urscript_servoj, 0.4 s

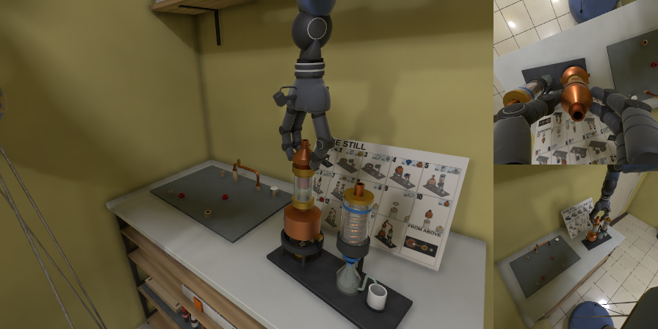R joints 83 71 -96 115 -78 -7 68, 615 -469 313, 2 3 -100, 41 91 4, 48, tips 0 -36 177, 15 35 178, -15 34 178. Torso joints 931. Base. Camera 102 -747 535, 68 62 -38, 65 -75 -5
servoj([1.4548, 1.2309, -1.6781, 2.0094, -1.3558, -0.1270, 1.1832])
rq_move(174)
set_thumb([0.000, -0.036, 0.177])
set_index([0.015, 0.035, 0.178])
set_middle([-0.015, 0.034, 0.178])
set_torso([0.931])
set_base([0.000, 0.000, 0.0000])

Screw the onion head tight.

servoj([1.4453, 1.2350, -1.6797, 2.0040, -1.3449, -0.1343, 1.1607])
rq_move(199)
set_thumb([0.000, -0.019, 0.172])
set_index([0.015, 0.021, 0.175])
set_middle([-0.015, 0.020, 0.175])
set_base([0.000, 0.000, 0.0001])
